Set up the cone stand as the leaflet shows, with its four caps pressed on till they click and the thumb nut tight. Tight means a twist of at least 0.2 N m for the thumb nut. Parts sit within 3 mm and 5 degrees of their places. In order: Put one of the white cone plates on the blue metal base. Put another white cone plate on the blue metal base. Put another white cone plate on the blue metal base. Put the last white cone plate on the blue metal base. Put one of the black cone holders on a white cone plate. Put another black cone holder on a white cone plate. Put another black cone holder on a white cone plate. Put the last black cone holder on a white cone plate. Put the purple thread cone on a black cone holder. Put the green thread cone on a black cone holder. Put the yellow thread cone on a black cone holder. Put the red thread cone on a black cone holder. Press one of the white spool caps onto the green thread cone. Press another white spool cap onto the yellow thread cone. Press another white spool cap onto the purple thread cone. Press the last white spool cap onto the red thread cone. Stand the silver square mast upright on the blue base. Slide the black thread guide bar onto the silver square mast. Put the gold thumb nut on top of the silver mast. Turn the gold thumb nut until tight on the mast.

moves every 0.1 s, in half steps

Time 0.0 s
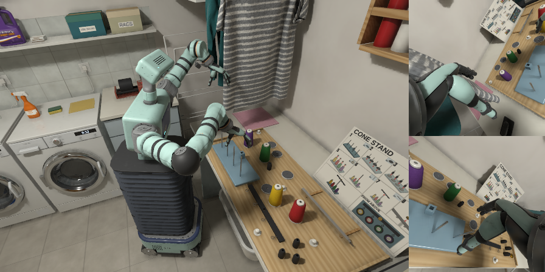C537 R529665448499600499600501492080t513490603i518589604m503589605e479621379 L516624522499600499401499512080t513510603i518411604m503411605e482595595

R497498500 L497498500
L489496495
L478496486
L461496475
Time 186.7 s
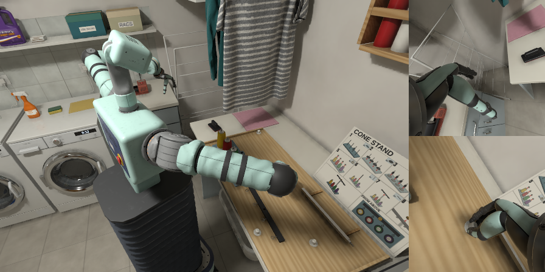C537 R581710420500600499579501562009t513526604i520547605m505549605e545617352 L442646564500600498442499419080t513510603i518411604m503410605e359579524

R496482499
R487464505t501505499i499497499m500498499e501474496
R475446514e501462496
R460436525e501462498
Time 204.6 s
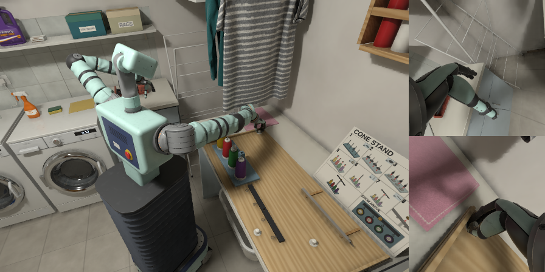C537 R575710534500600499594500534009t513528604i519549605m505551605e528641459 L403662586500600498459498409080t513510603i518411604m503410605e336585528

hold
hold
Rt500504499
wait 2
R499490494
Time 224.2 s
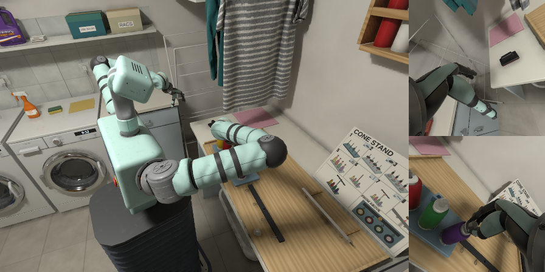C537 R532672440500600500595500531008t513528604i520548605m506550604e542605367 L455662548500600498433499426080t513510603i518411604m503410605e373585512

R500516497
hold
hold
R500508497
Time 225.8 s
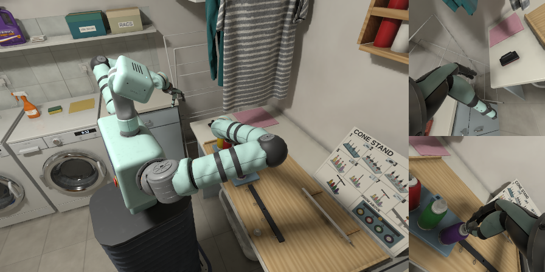C537 R533670439499600499595501531008t513528604i520548605m506550604e541604366 L455662548500600498433499426080t513510603i518411604m503410605e373585512

Rt500507498i499496499m500497499
hold
hold
R500502497
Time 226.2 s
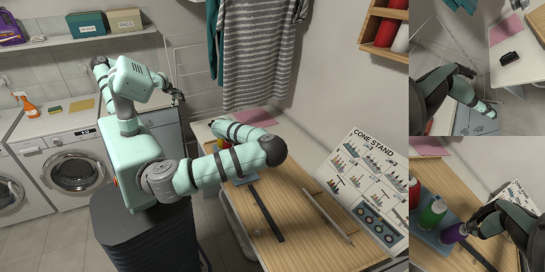C537 R533670439499600499595501531008t512528604i520548605m506550605e541604366 L455662548500600498433499426080t513510603i518411604m503410605e373585512

R500506497t501505499i499497499m500498499
R500506497
R500506497
R498506499
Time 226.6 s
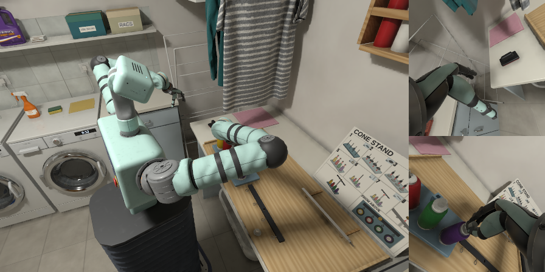C537 R533672439499600499595501530009t512528604i520548605m506550604e542605366 L455662548500600498433499426080t513510603i518411604m503410605e373585512

R497508498
R498508496
R500508497
hold
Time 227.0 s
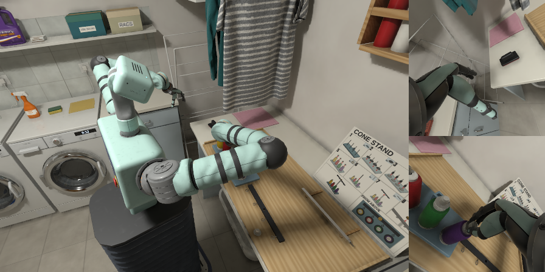C537 R533674439499600499595501531009t512528604i520548605m506550604e542606367 L455662548500600498433499426080t513510603i518411604m503410605e373585512

hold
hold
R498504499
R500508497
R501508498
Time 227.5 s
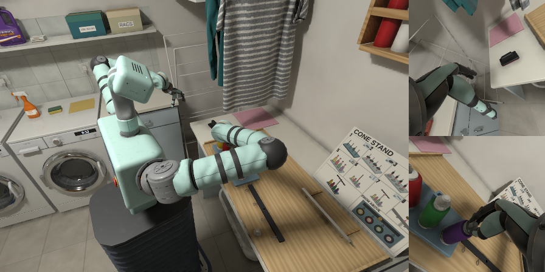C537 R533675439500600499595501531008t512528604i520547605m506550604e542607367 L455662547500600498433499426080t513510603i518411604m503410605e373585512

R501510498t503506498m499497498
R500514497t503508498m499496498
R500514497
Rt502509498i499497499m500498500
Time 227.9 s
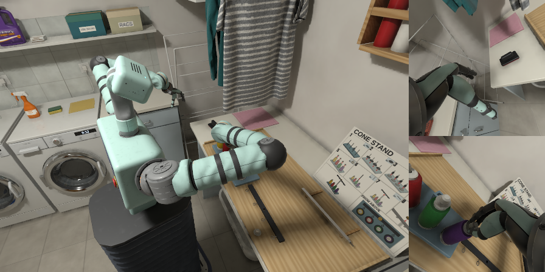C537 R533676439500600500595500531008t511527604i520547605m505549604e542608367 L454662547500600498433499426080t513510603i518411604m503410605e373585513

Rt502507498m500499500
R500508497i500498499
R500504497
R500498497
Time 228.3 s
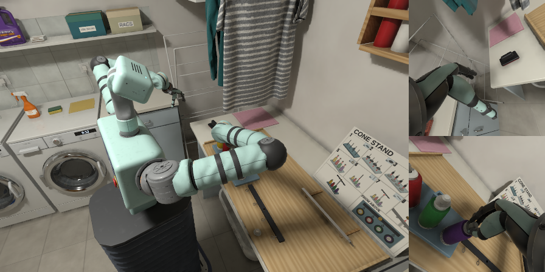C537 R533676439499600499595501530009t511527604i520547604m505550604e542607367 L455662548500600498433498426080t513510603i518411604m503410605e373585513

R500496497t502508498i499497500m500498500
hold
R500496497
R500496497
Rm500497499
Rt501506499m500498499
Rt500502500i500499500m500499500
Rt500499500i500501500m500501500
Ri500502500m500502500
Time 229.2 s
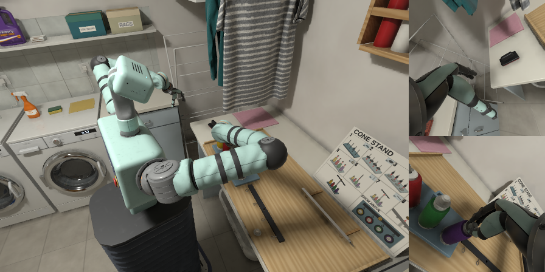C537 R533675439499600499595501531010t511526605i520547606m505550605e542607367 L455662548500600498433499426080t513510603i518411604m503410605e373585512

Rt500498500i500502500m500503500
Rt500498500i500503500m500503500
Rt501494500i500507500m500506500
Rt501494500i500510500m500506500
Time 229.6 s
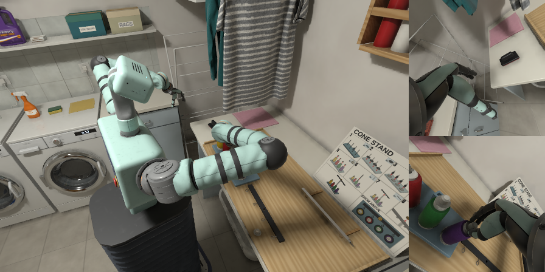C537 R533675439499600499595501531016t511523604i520551605m505554605e542607367 L455662548500600498433499426080t513510603i518411604m503410605e373585512

Rt501496500
hold
Rm501501500
hold
R500494497
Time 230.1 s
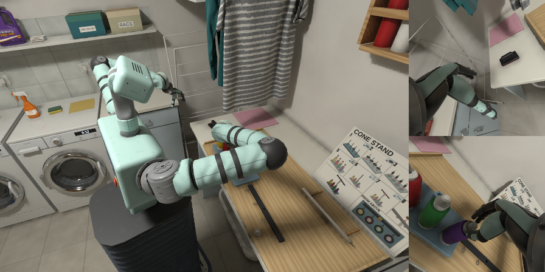C537 R533675439499600499595501531027t512519604i520559606m505559605e542607367 L455662548500600498433499426080t513510603i518411604m503410605e373585512

R500478493t501500500
R504466483500498500500
R515480462500490500500
R528500441500482500500
